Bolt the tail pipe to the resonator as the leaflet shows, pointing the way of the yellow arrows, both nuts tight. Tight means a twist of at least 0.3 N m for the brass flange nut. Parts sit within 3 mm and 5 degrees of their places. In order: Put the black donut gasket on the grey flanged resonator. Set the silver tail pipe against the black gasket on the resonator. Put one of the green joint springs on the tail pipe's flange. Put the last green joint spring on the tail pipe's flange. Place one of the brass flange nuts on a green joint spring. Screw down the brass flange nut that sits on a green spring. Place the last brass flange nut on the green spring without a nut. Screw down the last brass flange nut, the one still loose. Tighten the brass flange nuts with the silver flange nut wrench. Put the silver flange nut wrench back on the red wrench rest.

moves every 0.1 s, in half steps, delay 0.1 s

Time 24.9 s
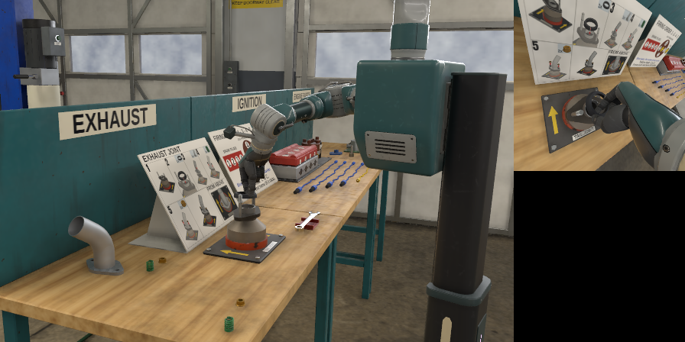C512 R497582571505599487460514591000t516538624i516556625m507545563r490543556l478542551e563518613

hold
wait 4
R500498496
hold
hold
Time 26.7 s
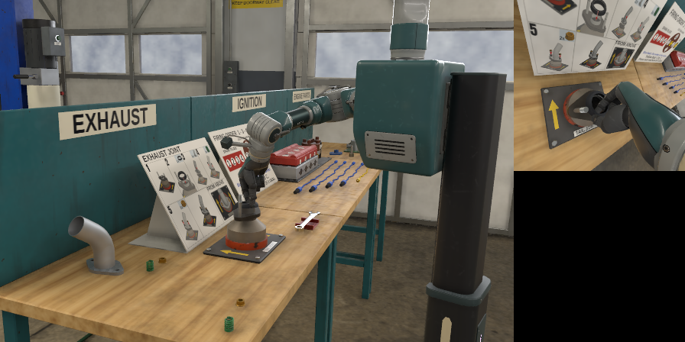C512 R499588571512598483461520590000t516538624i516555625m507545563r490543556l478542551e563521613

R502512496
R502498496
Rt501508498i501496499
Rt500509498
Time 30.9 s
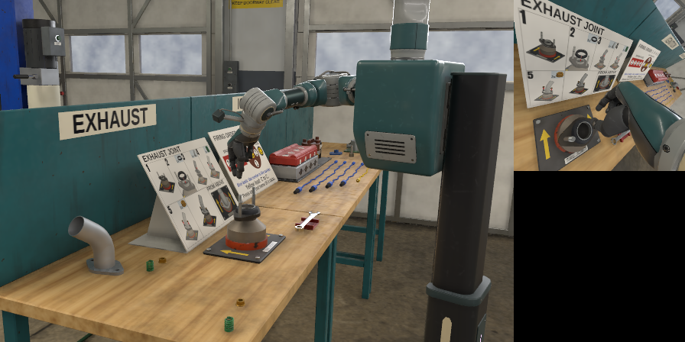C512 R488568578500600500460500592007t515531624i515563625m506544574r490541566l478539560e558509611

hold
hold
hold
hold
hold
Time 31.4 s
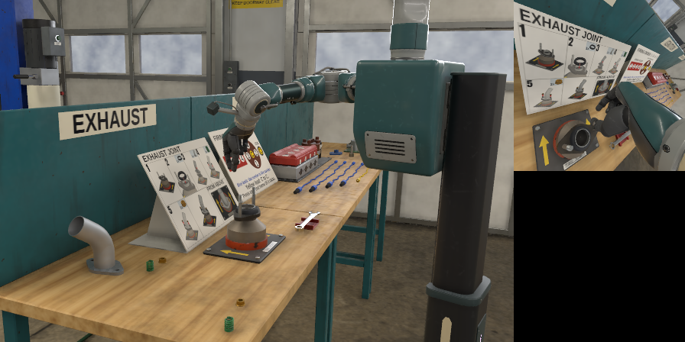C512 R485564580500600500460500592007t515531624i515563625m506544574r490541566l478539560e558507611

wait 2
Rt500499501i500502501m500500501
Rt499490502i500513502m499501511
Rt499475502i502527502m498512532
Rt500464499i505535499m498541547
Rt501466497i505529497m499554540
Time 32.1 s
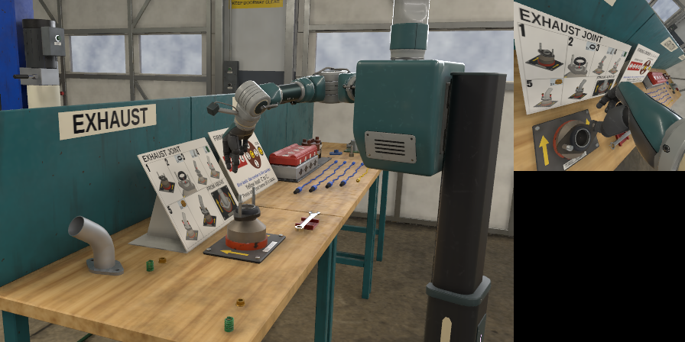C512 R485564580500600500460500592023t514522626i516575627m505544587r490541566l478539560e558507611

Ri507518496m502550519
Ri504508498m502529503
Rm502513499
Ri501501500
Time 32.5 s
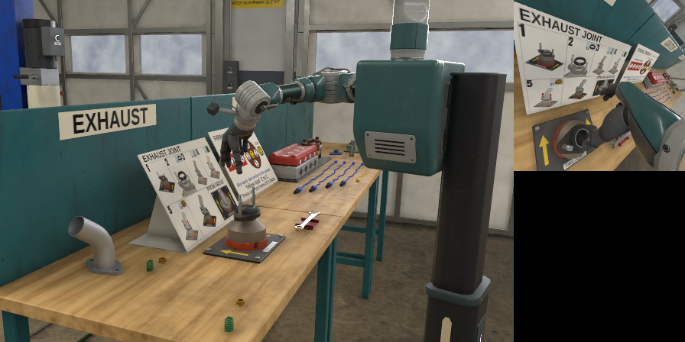C512 R485564580500600500460500592096t515489623i522604624m505599626r490541566l478539560e558507611

B501499503
B502498513
B504495528
R499502497 B507493544
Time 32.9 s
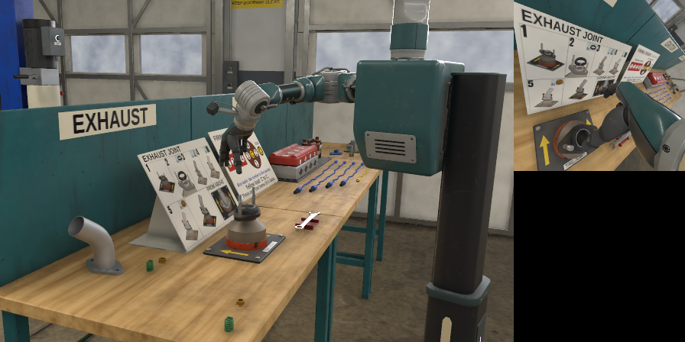C512 R484564579500600500459500591096t515488623i524606624m506607625r490541566l478539560e557507611

B510490557
B512489566
B513487574
B513487578
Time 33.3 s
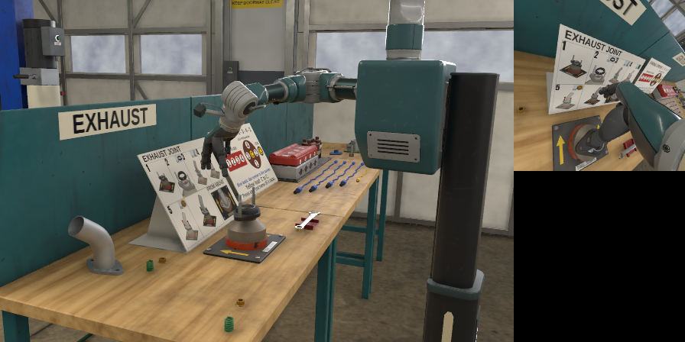C512 R472564568500600500446500584096t515488623i524606624m506607625r490541566l478539560e539508610

B513487579
B513487576
R502498496 B513488571
B511489563
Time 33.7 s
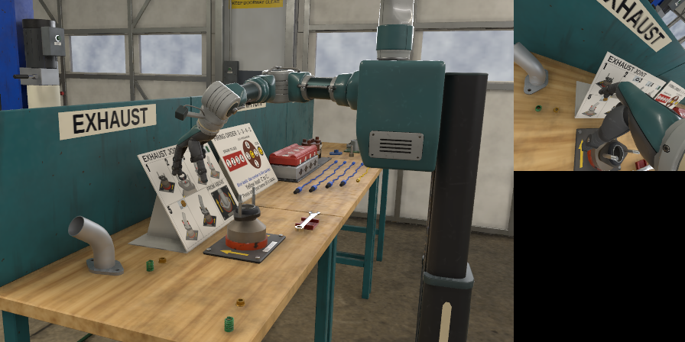C512 R458564548500600500429500570096t515488623i524606624m506607625r490541566l478539560e515507603

B509492552
B506494539
B504496524
hold
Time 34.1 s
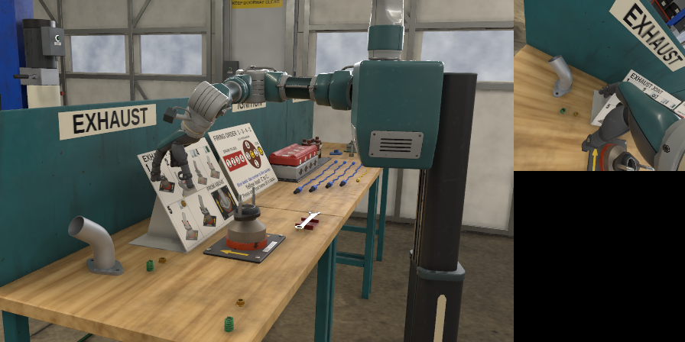C512 R450564532500600500419500558096t515488623i524606624m506607625r490541566l478539560e498507596

hold
hold
hold
hold
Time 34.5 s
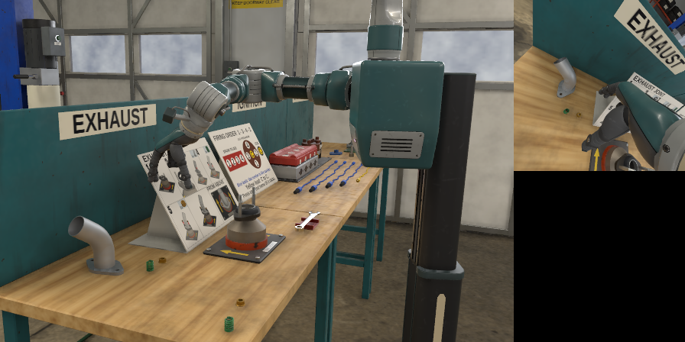C512 R450564531500600500418500557096t515488623i524606624m506607625r490541566l478539560e497507595

R479506498t500503501i500492501m500496500
R454514496t500509501i500491501m500490500
R423524496500502500500t500511501m500488500
R402528498t500506500i500494500m500490500
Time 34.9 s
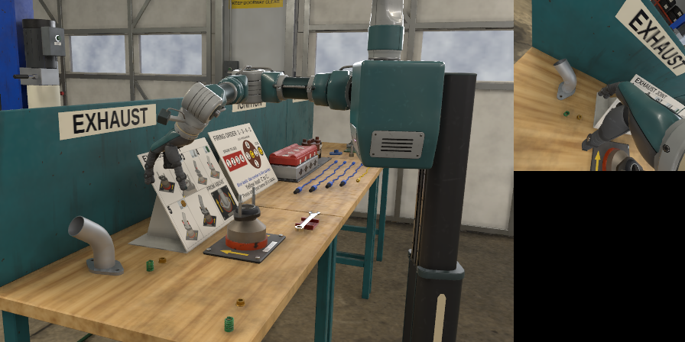C512 R446565531500600500418500557095t515491624i524599625m506603625r490541566l478539560e496508594

R384532498t500504500i500495500m500495500
R378534497502502501500t500505501
R385534496t500517501i500492501m500493500r500500498l501500498
R397528498501502503500t500503500i500498500m500498500r500499500l501500500
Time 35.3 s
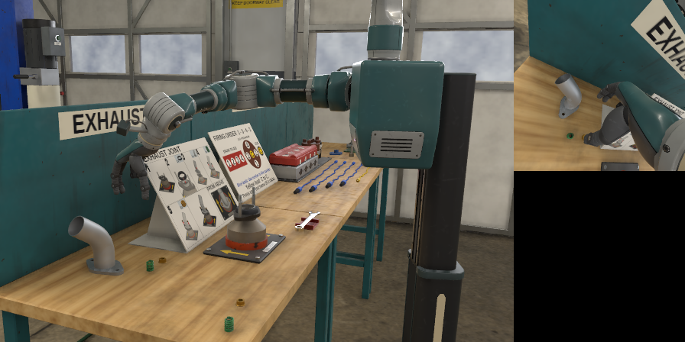C512 R423572530501600500419501558079t515500625i524593625m506593625r490541566l478539560e492512583

R423522500t500509500i500495501m500494500r500500498l501500498
R447512502t500492499i500504500m500503500r500500501l500500501
R475506500
hold
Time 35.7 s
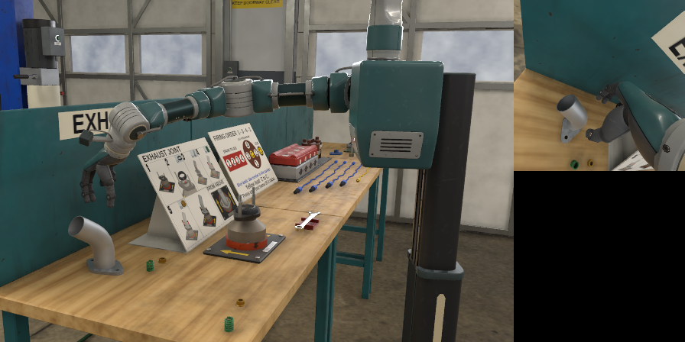C512 R407577530501600501419501559065t515508625i524588626m506588625r490540565l479539559e489515570

hold
hold
hold
hold
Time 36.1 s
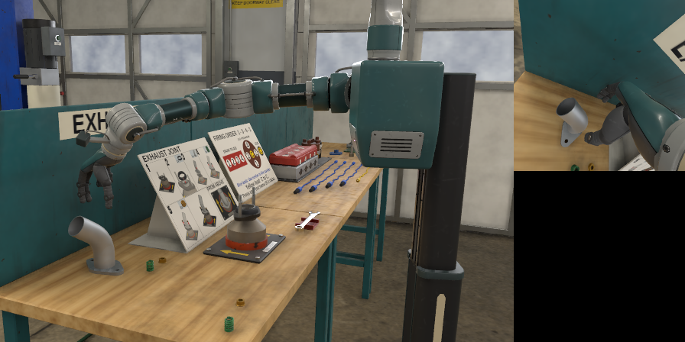C512 R405577531500600500419500559076t515501624i524592626m506592625r490540566l479539560e489515570

hold
R504496497
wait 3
R502520496
R505540496
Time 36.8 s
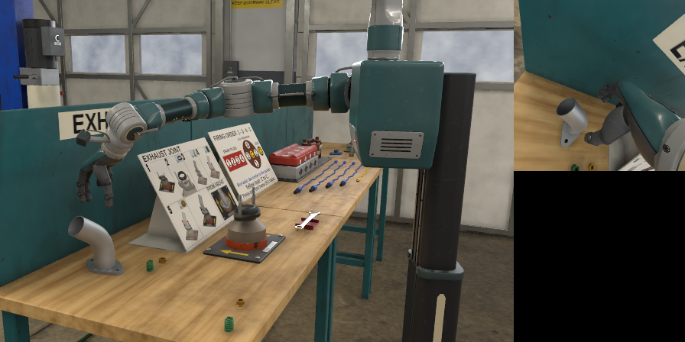C512 R405577530500600500419500559076t515501624i524592626m506592625r490540566l479539560e489515570

R505558496500502500500
R504558497
R504562497
R504560497
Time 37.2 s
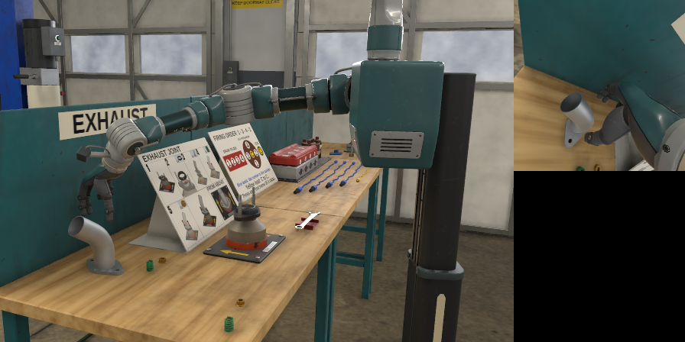C512 R405587530500600500420500560076t515501624i524592626m506592625r490540566l479539560e489520568

R503556499
R501548498
R502528496
R504510497
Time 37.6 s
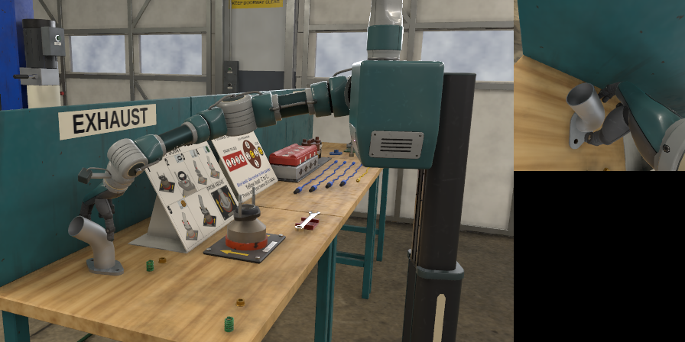C512 R405598530500600500420500560076t515501624i524592626m506592625r490540566l479539560e490527565

hold
hold
hold
hold
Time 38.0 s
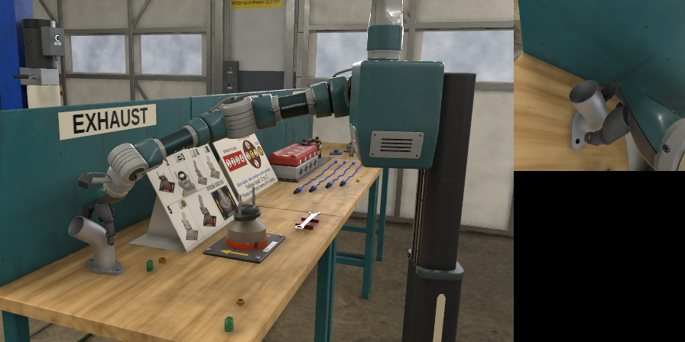C512 R405600530500600500420500560076t515501624i524592626m506592625r490540566l479539560e490527564

Rt500503500i500499500m500497500
Rt500506500i500497500m500495500
hold
Rt500505500i500497500m500495500
Rt500505500i500497500m500495500
Rt500505500i500497500m500495500
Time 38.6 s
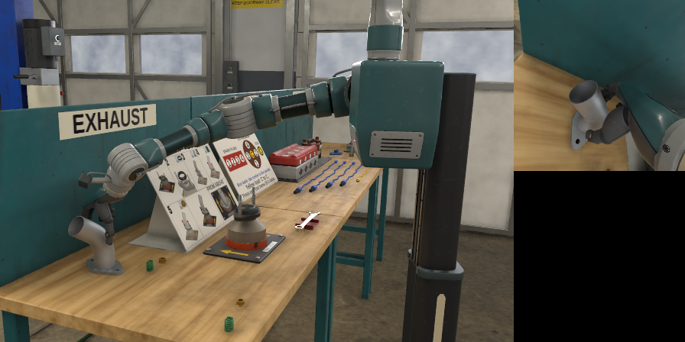C512 R405600530500600500420500560067t515507624i524589626m506587625r490540566l479539560e490527564

Rt500504500i500497500m500495500
Rt499504500i500497500m500495500
Rt499504500i500497500m500495500
Rt500504500i500497500m500495500
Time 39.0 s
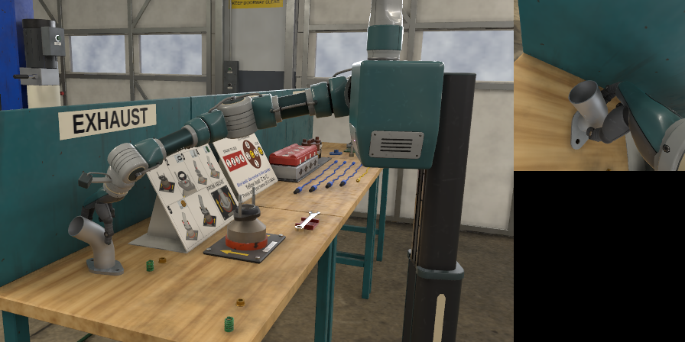C512 R405600530500600500420500560057t515512624i524586626m506581626r490540566l479539560e490527564

Rt500504500i500497500m500495500
Rt500504500i500496500m500495500
Rt500499500i500496500m500499500
Ri500496500
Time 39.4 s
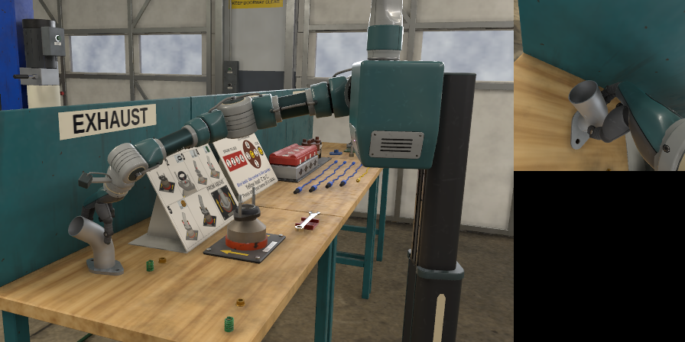C512 R405600530500600500420500560050t515515624i524583626m506576626r490540566l479539560e490527564

Ri500495500
Ri500495500
Ri500494500
Rt501509499i500495499m500495498
Rt502528494i499487497m500486496r500500498l500500498
Rt504543486i498478494m499479492r500500497l501500497
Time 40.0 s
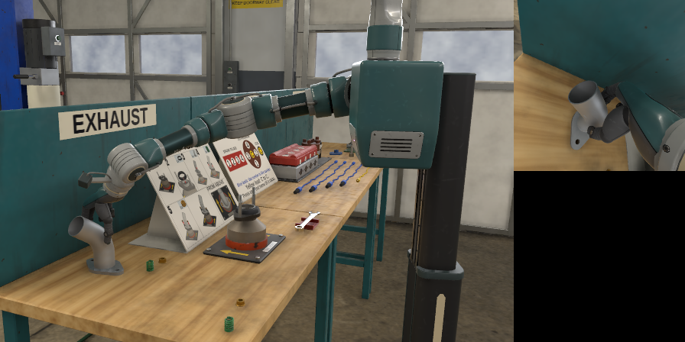C512 R405600530500600500420500560046t515515624i524576626m506575625r490540566l479539560e490527564

Rt505546483i497476493m499477492
Rt505546482i497474492m499476491r500500497l501501497
Rt506546482m499475491r500500497
Rl500500498
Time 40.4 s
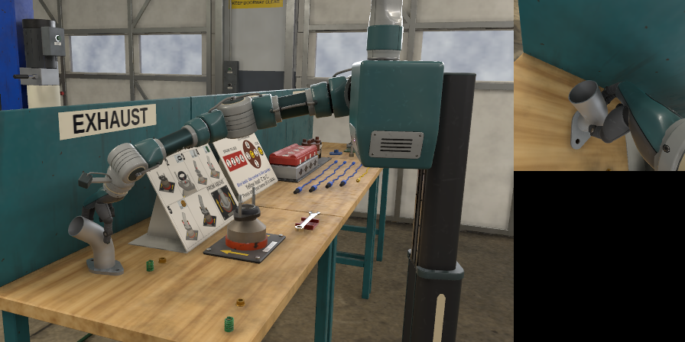C512 R405600530500600500420500560043t514518624i524576625m506575625r490540563l479539557e490527564

Rt505539487i497477494m500479493r500500497l500500498
R504496497t505540486l500500498
R504480497t506544483i497475493m500477491r500501497l500501498
R509458500500502500500t505538488i498478495m500480493r500501497l500501498
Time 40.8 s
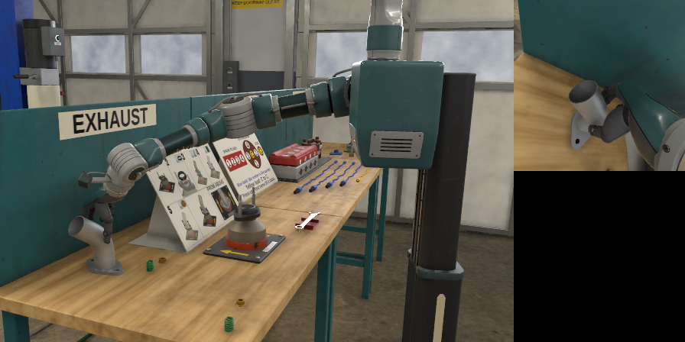C512 R405600530501600500420500560043t514517624i524576625m506574625r490540559l479540553e490527564

R530436507499510502500l500501498
R561422514499522502500t504542485i498476494m500478492r499501499
R589418524500532500500t504547481i497474492m499476490l500501499e508462567
R604414530500540500500r499502499e512466567
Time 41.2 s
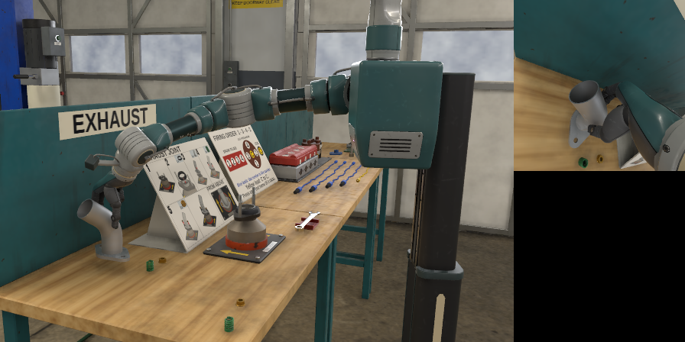C512 R413588532500600500426500567042t515517624i525575626m507574625r490541557l478541551e490521572

R613418535501544498500
R615418536501546498500m499476491
R613418535501544498500
R614418533501544498500
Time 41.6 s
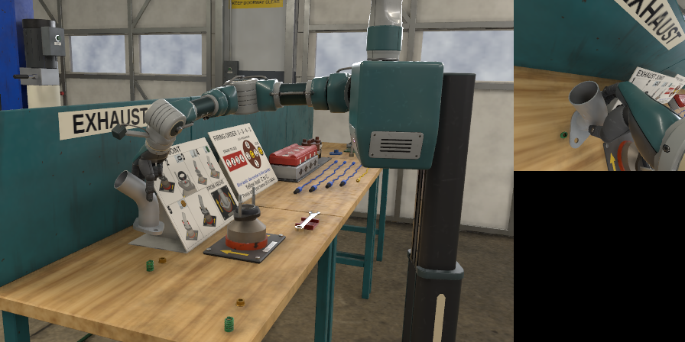C512 R435572540499600500449500586042t514517624i525575625m506574625r490543556l478542551e493514586

R617418532501544498500
R619420531501546498500
R619422536501546498500e539298512
R619428545501548498500e557286507
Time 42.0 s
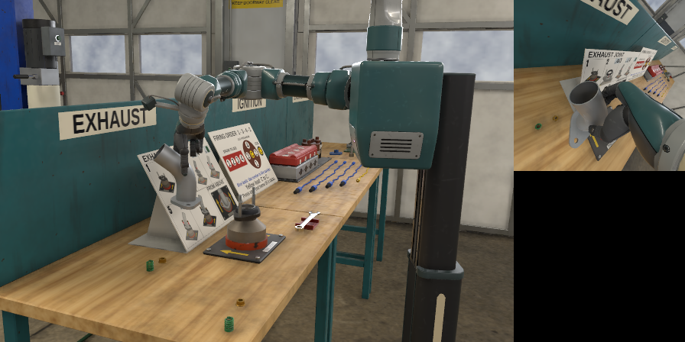C512 R458557547499600500477500597042t514517624i525575625m506573625r490543556l478542551e497505595

R620432559501554498500e577324518
R618444571499554497500t507547481e583384535
R600470589499550497500e582434555
R585494601499548497500e578478575
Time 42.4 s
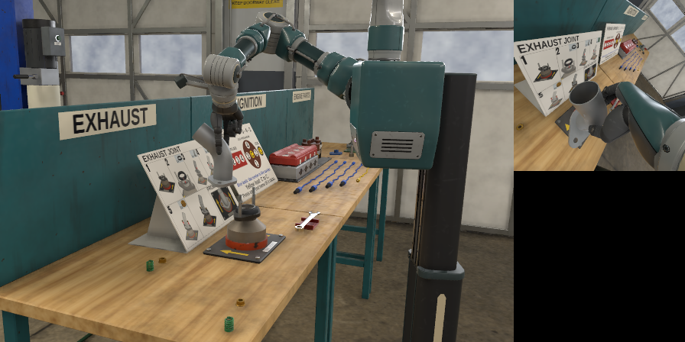C512 R481546559499600500511500599042t514517624i525575625m505573625r490543556l478542551e510470600

R565522591500540496500e558514571
R546538567501528498500e535528554
R525546534501516498500
R511540508e495534518
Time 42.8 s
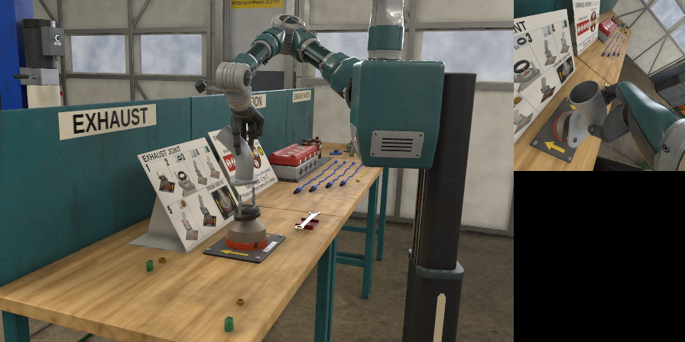C512 R492552577499600500535500594042t515517624i525575625m505573625r490543556l478542551e523470613

R504524497
R502506496
hold
hold
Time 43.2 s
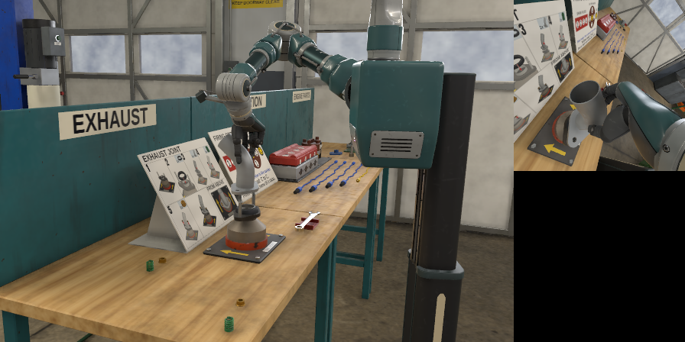C512 R493557577500600500536500593042t515517624i525575625m505573625r490543556l478542551e521474615

hold
R503496499496496495500
R504498502492494494500
R505498503492494494500
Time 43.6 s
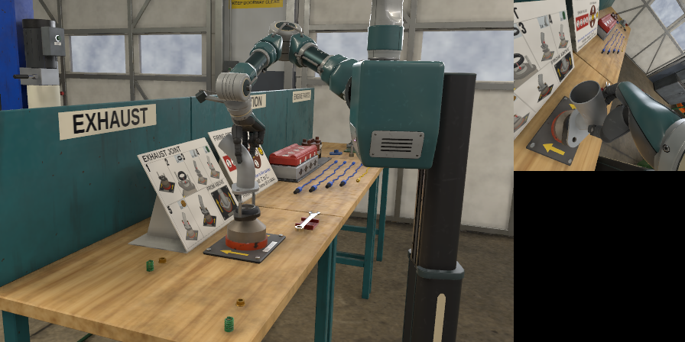C512 R493557577502600498535501594042t515517624i525575625m505573625r490543556l478542551e522475615

R504496500496498498500
hold
hold
R502496496
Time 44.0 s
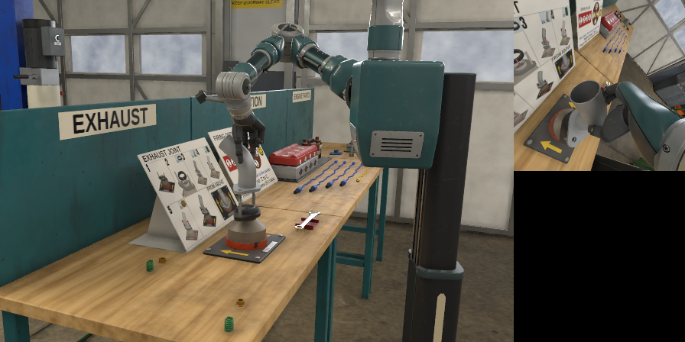C512 R493557577504600496533503594042t515517624i525575625m505573625r490543556l478542551e523475617

hold
hold
R501498498
R501504498498498499500
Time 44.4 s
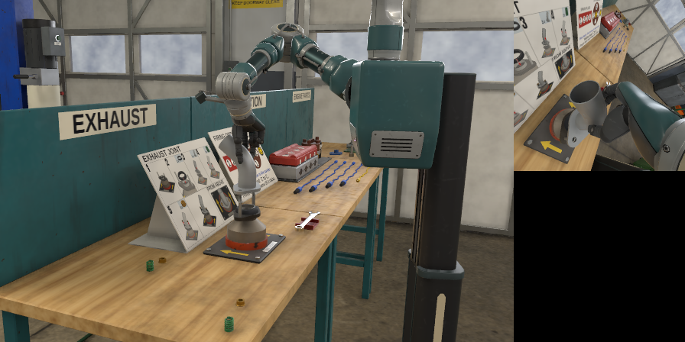C512 R493557577504600496533503594042t515517624i525575625m505573625r490543556l478542551e523475617

R501508498
R501508498
R500506496500500500500
R500506496
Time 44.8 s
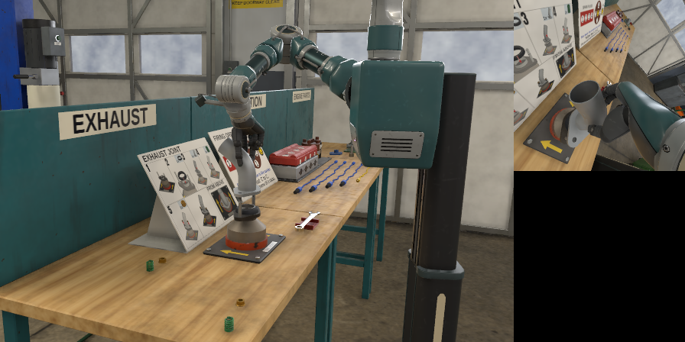C512 R493559578505600495533504594042t515517624i525575625m505573625r490543556l478542551e523477617

R502508496
hold
hold
hold
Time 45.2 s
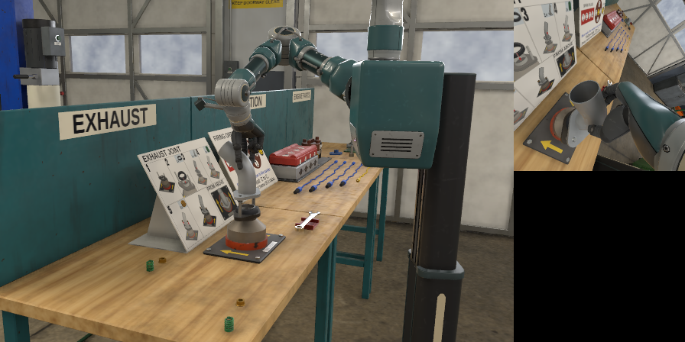C512 R493561577505600495533503594042t515517624i525575625m505573625r490543556l478542551e522478617

R502510496
R504524497t504547481i496474492m500478491
R504532497
R504530497
R504522497
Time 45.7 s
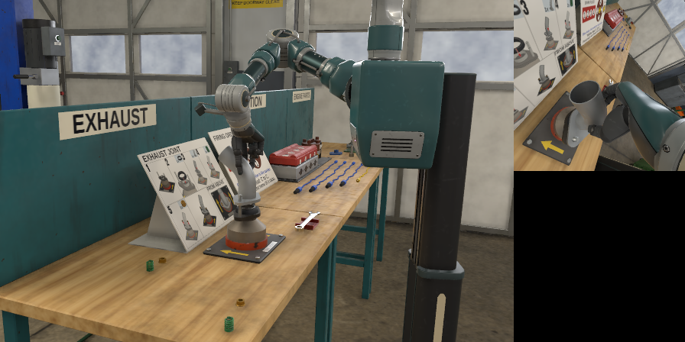C512 R493566577505600495533503594042t515517624i524575625m505573625r490543556l478542551e520480617

R504516497
R502512496
R501512498
hold
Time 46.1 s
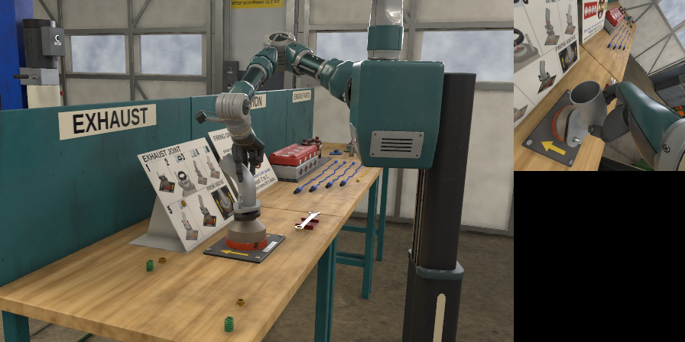C512 R493570577505600495533503594042t515517624i524575625m505573625r490543556l478542551e518482616

hold
hold
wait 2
R501496498
hold
